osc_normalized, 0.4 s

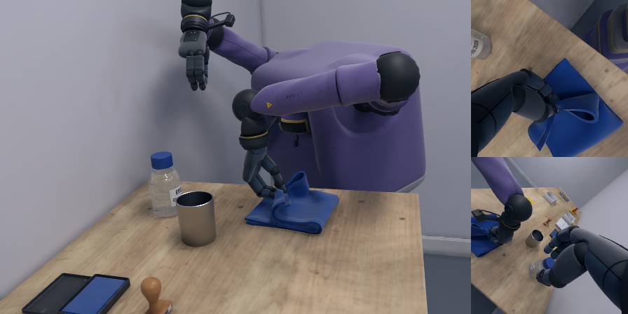R 530 133 283, 0 0 -100, 61 80 0, 34, tips 17 16 105, 26 65 106, 7 65 106. L 449 316 50, -42 54 -73, -45 58 68, 0, tips 17 -31 106, 26 -45 106, 7 -45 106. Camera 938 1148 478, -40 -85 -33, -89 45 -8

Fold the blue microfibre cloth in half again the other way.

[0.000, 0.001, 0.000, 0.000, 0.000, 0.000, 0.18, 0.000, 0.000, 0.000, 0.000, 0.000, 0.000, 0.000, 0.000, 0.000, 0.020, -0.054, -0.005, 0.000, 0.000, 0.000, 1.00, 0.000, 0.000, 0.000, 0.000, 0.000, 0.000, 0.000, 0.000, 0.000]
